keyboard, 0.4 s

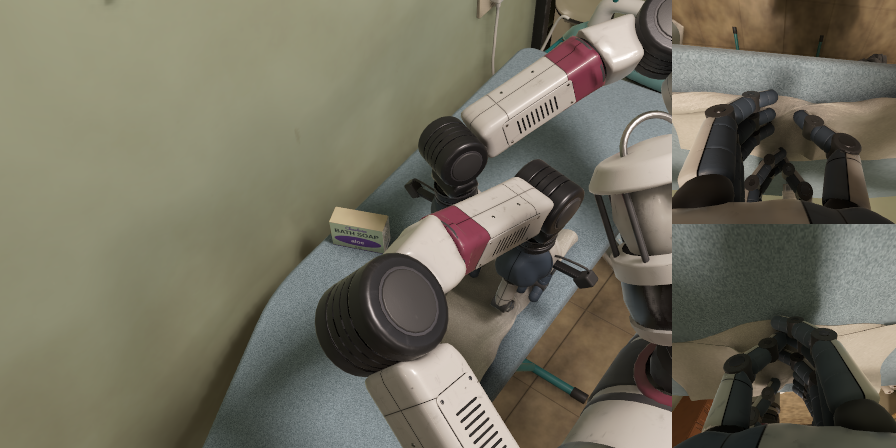R 96 896 669, 7 100 -4, 65 -2 76, 0, tips 0 -5 145, 23 -5 145, 0 7 149, -23 -4 145. L 167 898 606, -6 100 7, -65 2 -76, 20, tips 0 20 144, 23 -16 145, 0 -17 146, -23 -18 146. Camera 1796, -9 76 65, 99 11 0

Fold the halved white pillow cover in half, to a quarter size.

L> a1 r1 s1 z21 thumb 0 5 0 index 0 -7 0 middle 0 -5 1 ring 0 -3 1
